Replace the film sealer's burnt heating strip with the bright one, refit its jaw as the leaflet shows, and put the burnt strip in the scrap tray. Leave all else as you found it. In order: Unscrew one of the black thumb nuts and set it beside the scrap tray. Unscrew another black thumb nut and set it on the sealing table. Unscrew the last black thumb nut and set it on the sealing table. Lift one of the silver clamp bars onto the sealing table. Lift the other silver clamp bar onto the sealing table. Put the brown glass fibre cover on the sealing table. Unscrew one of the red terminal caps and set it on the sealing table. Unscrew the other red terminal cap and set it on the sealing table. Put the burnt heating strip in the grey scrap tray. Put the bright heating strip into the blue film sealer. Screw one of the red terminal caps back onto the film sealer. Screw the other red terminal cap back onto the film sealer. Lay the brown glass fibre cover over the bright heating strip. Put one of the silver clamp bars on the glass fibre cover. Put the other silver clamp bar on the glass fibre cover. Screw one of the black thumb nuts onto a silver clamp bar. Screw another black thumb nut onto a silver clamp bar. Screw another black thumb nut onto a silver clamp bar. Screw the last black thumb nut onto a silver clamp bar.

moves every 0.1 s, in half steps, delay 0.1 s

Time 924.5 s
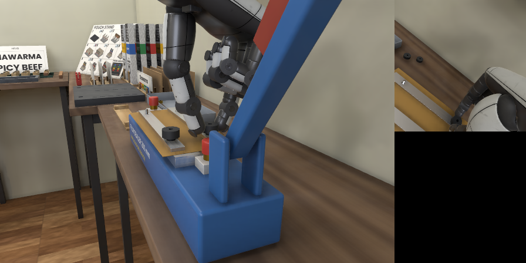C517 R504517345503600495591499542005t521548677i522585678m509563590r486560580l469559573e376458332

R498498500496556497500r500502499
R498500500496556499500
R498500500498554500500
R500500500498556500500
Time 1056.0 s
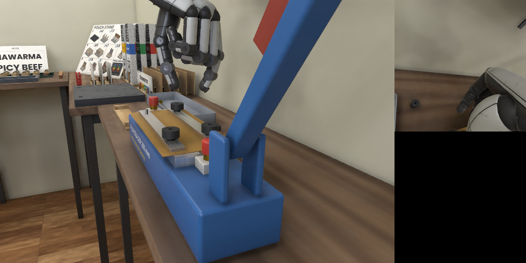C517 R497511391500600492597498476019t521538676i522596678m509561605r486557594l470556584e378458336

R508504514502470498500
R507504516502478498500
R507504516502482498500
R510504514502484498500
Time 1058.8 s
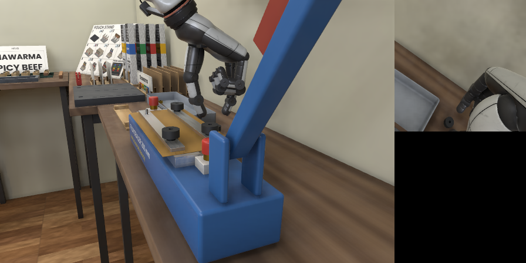C517 R508529408504600494592498539019t521538676i522596678m509561605r486557594l470556584e391460342

R504514503
R502512502
R500508500
R498504500
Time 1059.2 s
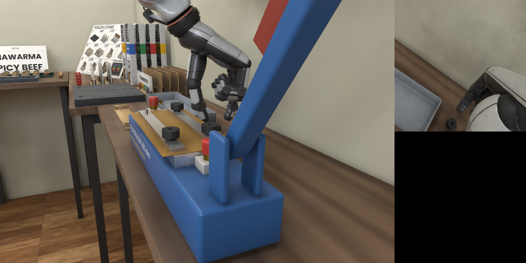C517 R510532410504600494592498539019t521538676i522596678m509561605r486557594l470556584e392461343

hold
hold
R500498498
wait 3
R498500498
R496504497
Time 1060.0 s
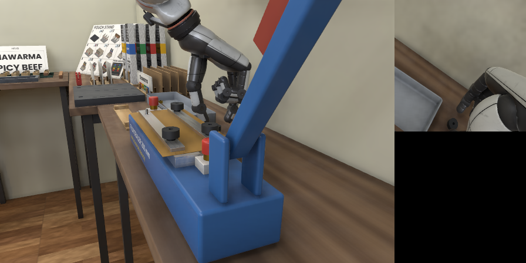C517 R510533410505600494592498539019t521538676i522596678m509561605r486557594l470556584e392461343

R496506497
R496506497
R497506495
R499506496
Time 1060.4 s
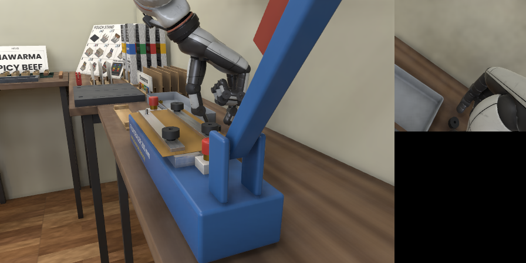C517 R509535409505600494592498539019t521538676i522596678m509561605r486557594l470556584e392461343

R498506498
hold
R500500500
R500500498
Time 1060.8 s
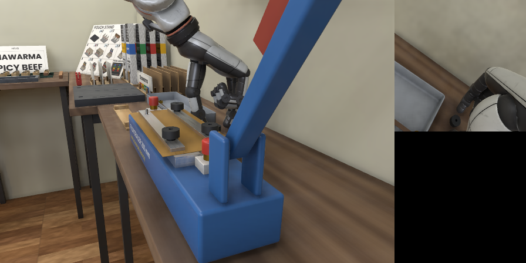C517 R509536409505600494592498539019t521538676i522596678m509561605r486557594l470556584e392461343

hold
R498502498
hold
R500500498
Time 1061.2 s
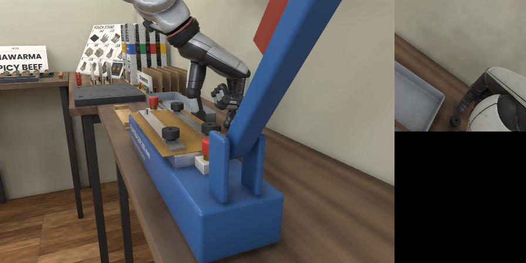C517 R509537409505600494592498539019t521538676i522596678m509561605r486557594l470556584e392461343

R500500500
R498500500
hold
hold
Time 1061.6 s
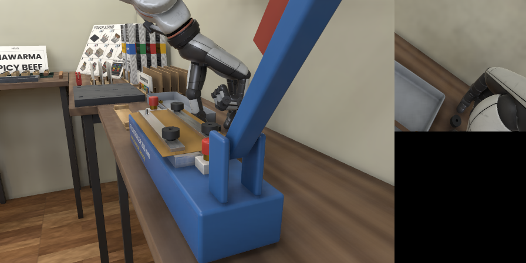C517 R509537409505600494592498539019t521538676i522596678m509561605r486557594l470556584e392461343

R498500498i499499500
hold
R498498498i499498500
hold
hold
Ri500499500
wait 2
Ri500497500
Rt500504501i500494500
hold
Rt500505500i501493500
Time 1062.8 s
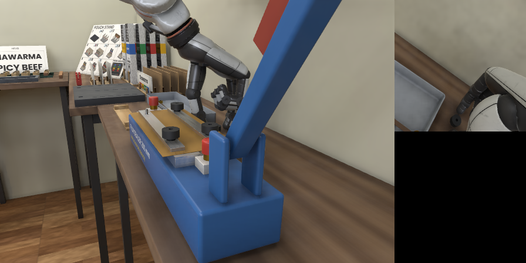C517 R509537409505600494592498539017t521539677i521593678m509561605r486557594l470556584e392461343

Rt500506500i501493500
Rt500506500i501493500
Rt500505500i501493500
Rt500502499i500496499
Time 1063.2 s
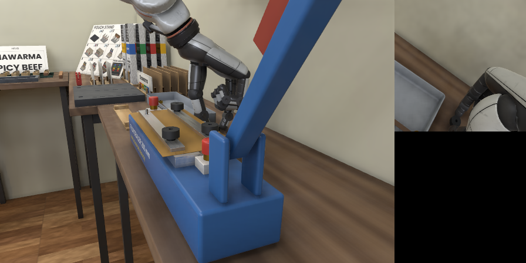C517 R509537409505600494592498539007t521545677i522586679m509562605r486557594l470556584e392461343

Rt501506498i501493497m500500498r500500498l500500499
Rt501510497i502490496m500500495r500500496l500500496
Rt501512497i502490497r500500496l501500496
Rt501511497m500500495r500500496l501501496
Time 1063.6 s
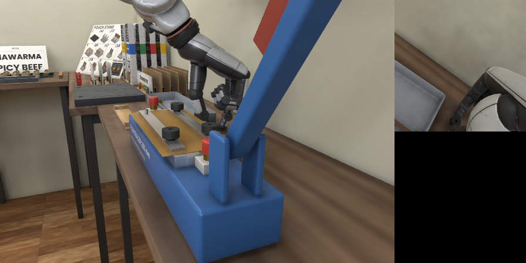C517 R509537409505600494592498539006t521546677i522584678m509562603r486557592l470556583e392461343

Rm500500496r500500496l501501496
Rm500500496r500501496
Rm500500496r500501496l500501497
Rm500500496r500501496l500501497
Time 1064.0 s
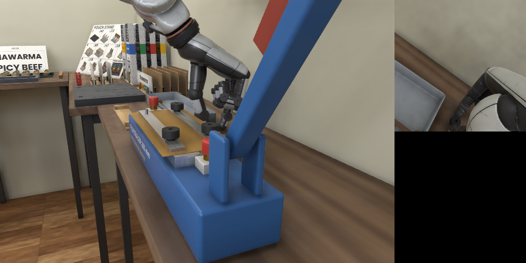C517 R509537409505600494592498539005t521546677i523584678m509562597r486557587l471557578e392461343

Rm500500496r500501496l500501497
Rm500500496r499501496l500501497
R498496500
R498490500m500501497r499502498l499501499
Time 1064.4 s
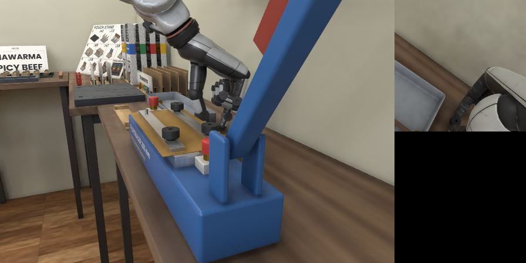C517 R509537409505600494592498539005t521546677i523584678m509562592r486559581l470558573e392461343

R498482498
R497474495
R494468491500496500500
R490466486500492500500
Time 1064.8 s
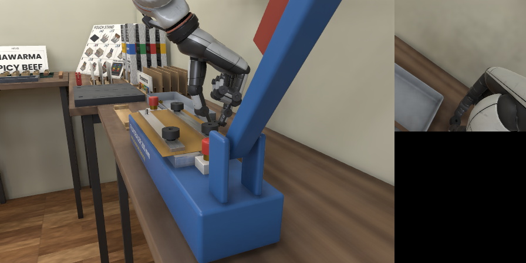C517 R509534409505600494592498539006t521547677i523584679m509563589r485560580l468559572e392461343

R489466484500488500500
R489468482500484500500
R487466481500482500500
R486466479500480500500
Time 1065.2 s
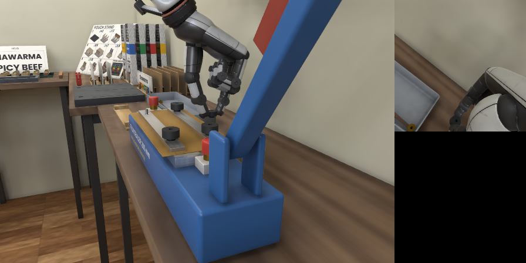C517 R507527406506600494588498547006t521547677i523584679m509563589r485560580l468559572e389460341

R485464481502478500500
R487466481502478502500
R487468481500478502500
R488468479500478502500
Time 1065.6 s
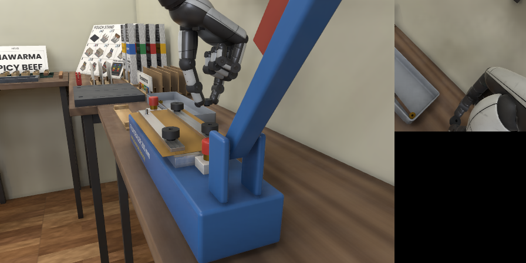C517 R504520401507600496580497561006t521547677i523584679m509563589r485560580l468559572e386459338

R484470479500476502500
R478474476500476502500
R475480473502474502500
R473486471502470502500
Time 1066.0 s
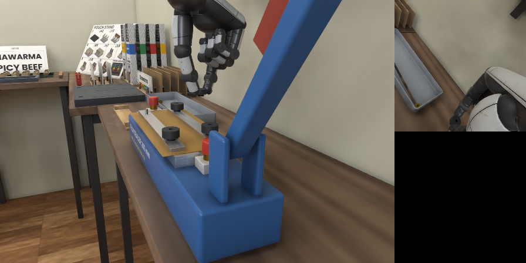C517 R501514397507600496568498574006t521547677i523584679m509563589r485560580l468559572e385459337

R473494473500468502500
R473496473500468502500
R473496471500468502500
R473494469500466502500
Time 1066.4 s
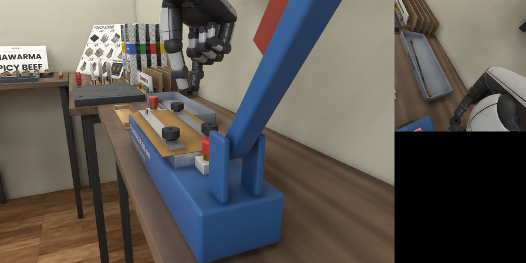C517 R495512390508600498549497587006t521547677i523584679m509563589r485560580l468559572e384459335

R473494471500468502500t502510497m500501500r500501499
R473496471499468504500
R473498471499468504500
R475498471499468504500
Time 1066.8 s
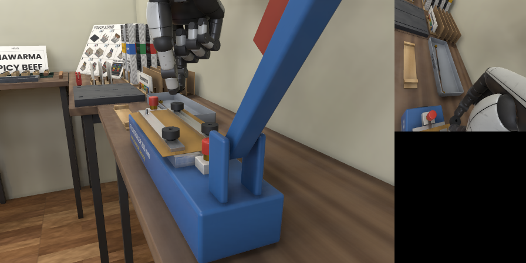C517 R490511384509600500529497596006t522547676i523584679m510564589r486561579l468559572e385459334

R473496471497468504500
R473496473497466504500
R471496472499466504500
R473498471499468504500
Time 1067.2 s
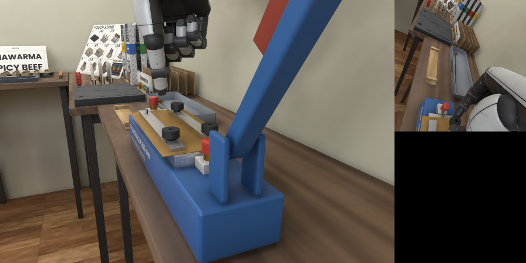C517 R484510377509600503501497600006t522547676i523584679m510564589r486561579l468559572e387459334

R475498473497472504500
R478500478497478504500
R484502485497486504500
R494508491497494504500
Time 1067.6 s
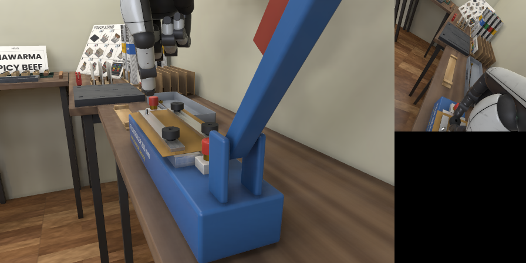C517 R479509371508600505480497598006t522547676i523584679m510564589r486561579l468559572e388459334

R497508495
hold
R498500498
hold
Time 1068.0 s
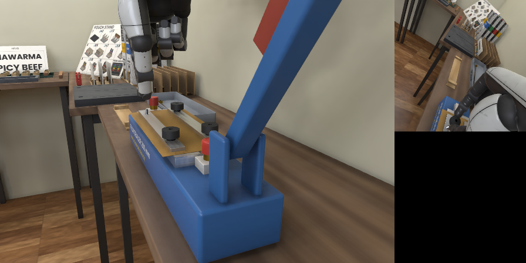C517 R478510370507600504477498597006t522547676i523584679m510564589r486561579l468559572e389459334

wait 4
R498498500
hold
hold
R500498500
R500502500
R500506498
R503510496
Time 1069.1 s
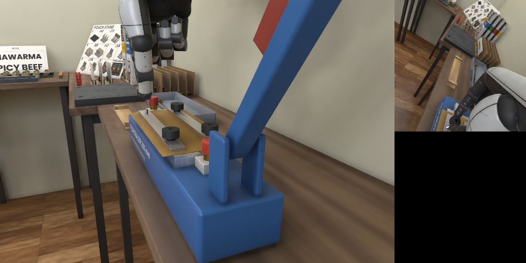C517 R478511370507600504477498597006t522547676i523584679m510564589r486561579l468559572e389459334

R505510497
R502510498
R500508498
R500508500
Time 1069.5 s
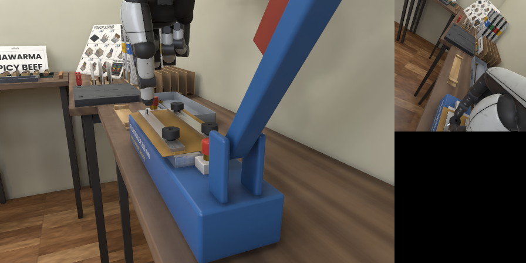C517 R479513370507600504477498597006t522547676i523584679m510564589r486561579l468559572e390460334

R500508500
R500506500
R498502500
hold
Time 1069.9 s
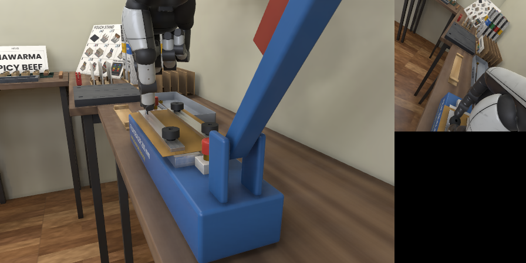C517 R479515370507600504477498597006t522547676i523584679m510564589r486561579l468559572e390460334

R496500499
R498502500
hold
R500502498
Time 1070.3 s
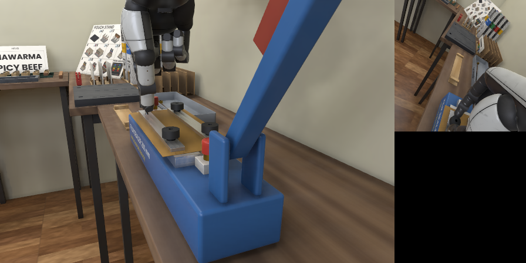C517 R479515370507600504477498597006t522547676i523584679m510564589r486561579l468559572e390460334

R498502498
R498502498
R498502500
R500502500
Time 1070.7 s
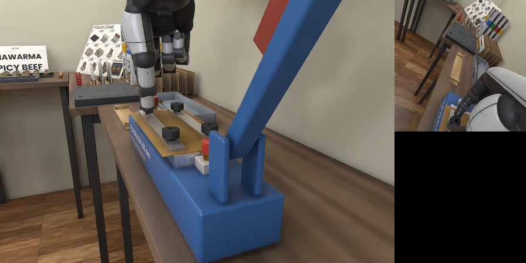C517 R479516370507600504477498597006t522547676i523584679m510564589r486561579l468559572e390460334

hold
R500500500
R498502500
R500498500
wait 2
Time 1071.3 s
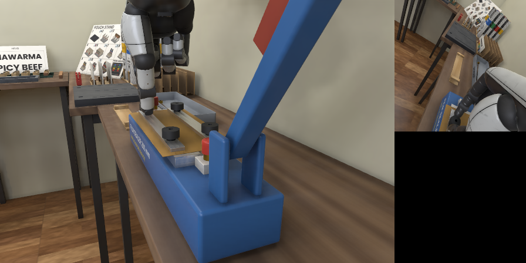C517 R479516370507600504477498597006t523546676i523584679m510564589r486561579l468559572e390460334

hold
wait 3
R500500500500512500500
R500500498500526500500t500509498i501489497
R500500498500544500500
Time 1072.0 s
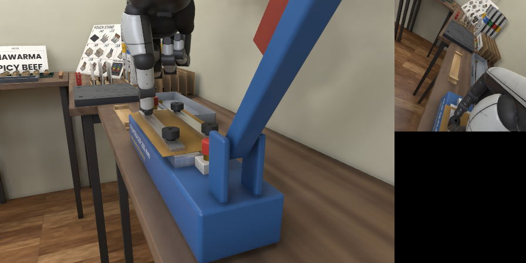C517 R479516370506600503483498599006t523546676i523584678m510564589r486561579l468559572e389459333

R500502498500560498500
R499500496500568498500
R499500496500570498500
R499500496499570496500
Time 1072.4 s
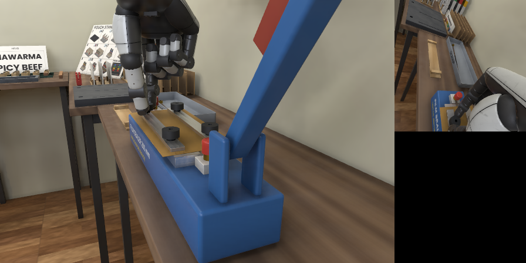C517 R479516371506600500528498596007t522546677i523583679m510564589r486561579l468559572e376458333

R498500498499568496500
R499500496499568496500
R497500495499570496500
R497500495498570498500
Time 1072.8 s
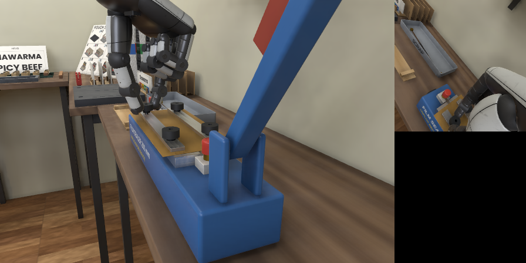C517 R478516371505600497572499570006t522546677i523583679m510564589r486561579l468559572e360458331

R496500497498568498500
R496502497496566497500
R496502497496566497500
R496500497498570500500
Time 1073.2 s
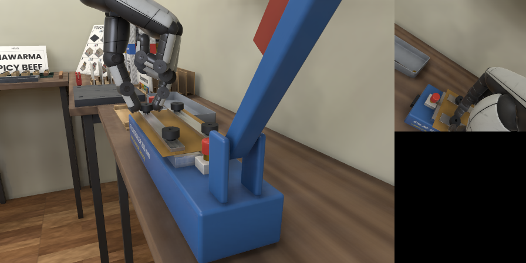C517 R478517372503600494597498526006t522547677i522584679m510564589r486561579l468559572e351460327

R496500497498570500500
R498502498496570499500
R498502498496568501500
R498502500496570501500
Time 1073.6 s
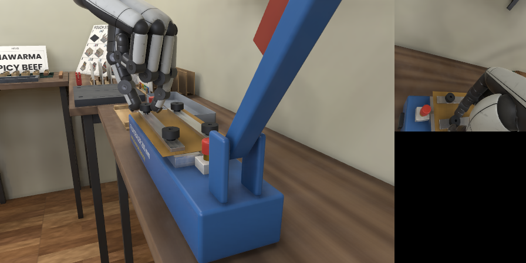C517 R479516372501600494596498474006t522547677i522584679m510564589r486561579l468559572e354460324

R498502500498570502500
R498502500497568504500
R498504500497568504500
R498504500497568504500
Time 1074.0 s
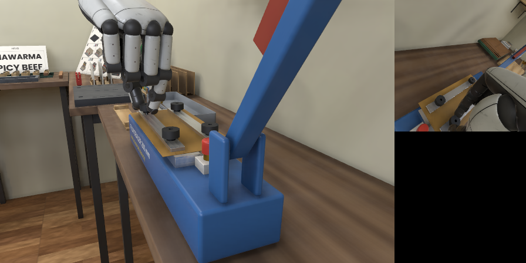C517 R480516373498600495571498429006t522546677i522583679m510564589r486561579l468559572e366458329

R496504499497570504500
R498504500497560504500
R498504500499546504500
R498502500499528504500
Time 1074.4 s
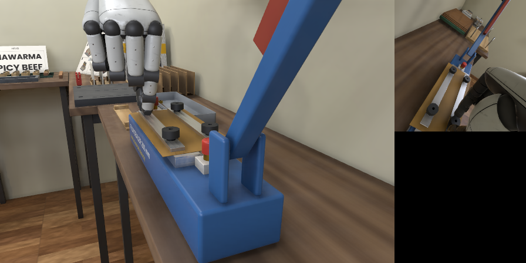C517 R481517372495600496531498405006t522546677i523583679m510564589r486561579l468559572e379458338

hold
hold
R498502500500500502500
hold
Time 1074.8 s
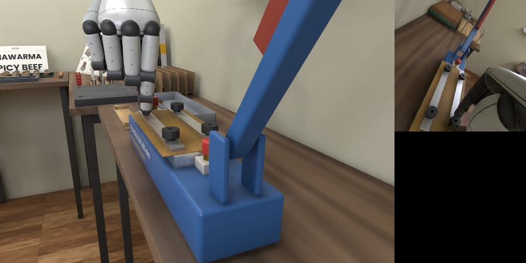C517 R481517372494600496523498403006t522546677i523583679m510564589r486561579l468559572e383459341

hold
Rt501506499i501493498
Rt500501500i500498500
Rt500499500i500501500
Rt500499500i500501500
Rt500498500i500502500
Rt500498500i499502500
R498500498t500494500i499508499m500500503r500499502l500499502
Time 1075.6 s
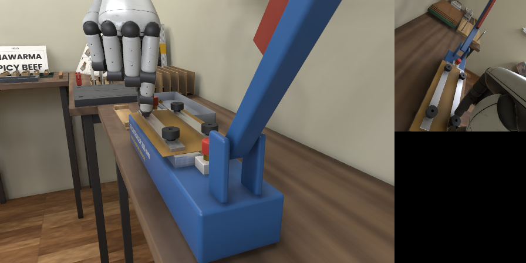C517 R481517373494600496523498403010t521544677i522586679m510564589r486561579l468559572e383459341

Rt500494500i499509499m500498509r501495505l500500505
Rt500497500i499506500m500499506r500497508l501499506
Ri500502500m499499508r500499505l502496506
R500498500m499501505r500500503l502497505
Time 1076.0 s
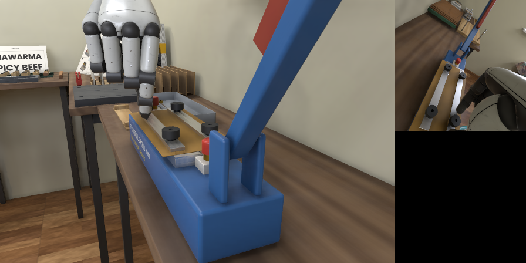C517 R481517372493600496523498403019t521538677i521595678m510563596r486557586l469558578e383459341

R502496500m499502505r500500503l501498504
R504494503500494500500m500500503r500500503
R502496500500478500500m500500503r500500503l500500502
R500498498500456500500r500500503l500501502
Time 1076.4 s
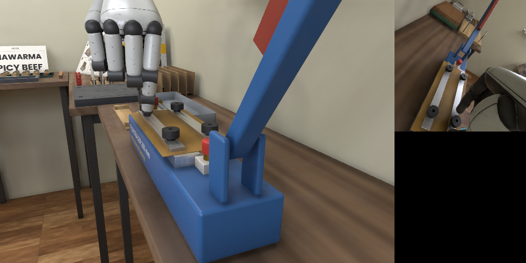C517 R481516373493600496527498404019t521538677i522595678m509563602r486557590l470555583e384459341

R498496498500432500500m500500502r500500503
R498496500502414500500m500499502
R496498499502406498500
R496498497503408496500
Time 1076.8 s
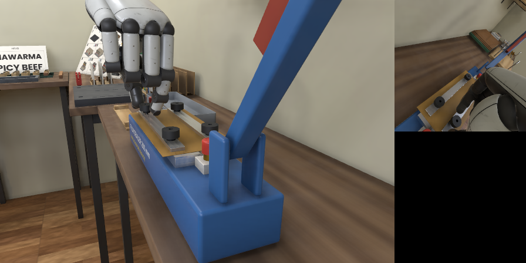C517 R480517373494600493566498425019t521539677i522595678m509562605r486557593l469556585e372458333

R496496497503416496500
R498496498503422496500
R498498498505430497500
R498496498505438497500
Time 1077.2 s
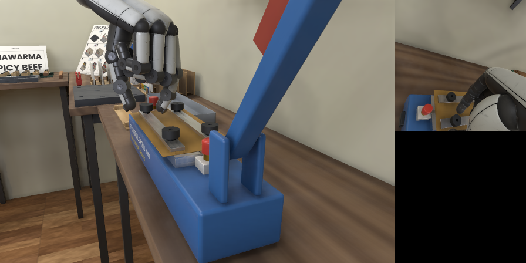C517 R478517373500600491599499487019t521539677i522595678m509562605r486557593l469556585e357459324

R500496498503444496500
R500498498502444498500
R500498498502446498500
R500498498502448498500
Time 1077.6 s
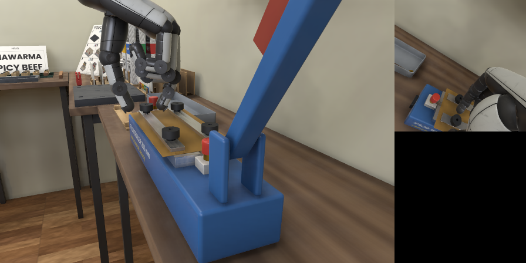C517 R478517372503600492596499529019t521539677i522595678m509562605r486557593l469556585e351460326

R498498500502448498500
R498498500504446501500
R500500498504446501500
R502500498502444500500
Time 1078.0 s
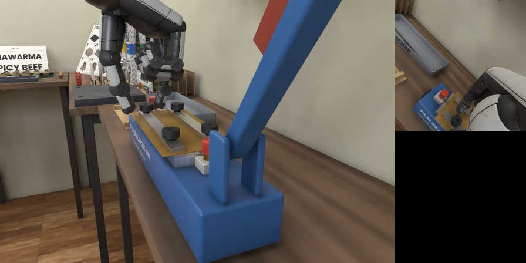C517 R477516372507600495576498564019t521539677i522595678m509562605r486557593l469556585e354459329

R502500498502440500500
R500500498502434502500
R500500500502430502500
R500500500502422502500
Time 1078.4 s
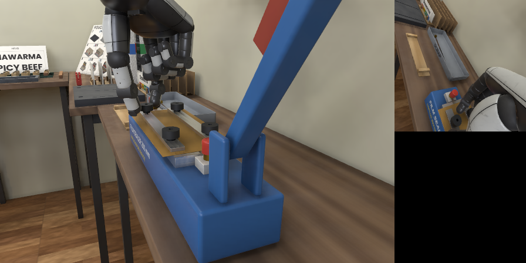C517 R477516370509600498545498589018t521539677i522595678m509562605r486557593l469556585e365458332

R500500498499420504500
R502500500499430504500
R502500502501446504500
R500500500501470504500
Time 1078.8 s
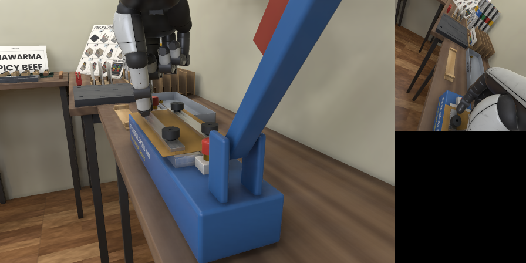C517 R478516369509600503486498599018t521539677i522595678m509562605r486557593l469556585e383458333

R500500500499490504500
hold
R498500500
R498500498500500502500
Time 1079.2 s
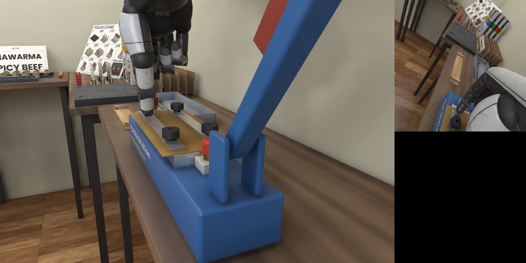C517 R478516369507600504477498597018t521539677i522595678m509562605r486557593l469556585e389459333

hold
Rt500507500i500495500
hold
Rt500506500i500495500
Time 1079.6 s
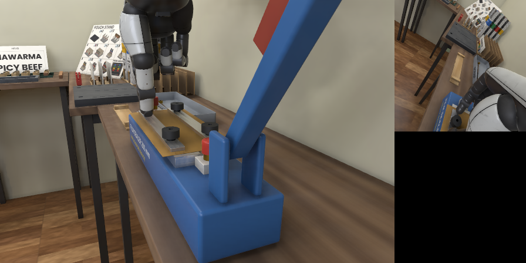C517 R478516369507600504477498597013t521542677i522592678m509562605r486557593l469556585e389459333

Rt500506500i500494500
Rt500505500i500494500
Rt500501500i500494500
Rt500504499i500497499
